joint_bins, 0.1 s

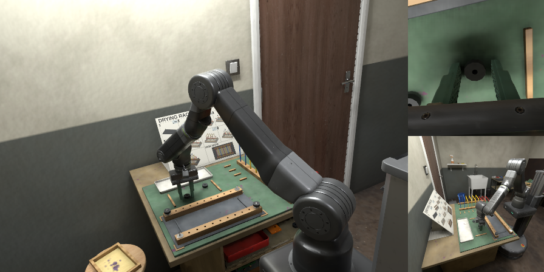R joints -24 57 72 0 51 31, 621 179 26, 0 0 -100, 12 99 0, 37. Torso joints 459. Base. Camera -362 469 690, 86 -35 -37, -41 -91 -10

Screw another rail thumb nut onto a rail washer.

128 128 127 128 129 128 1 128 128 128 128
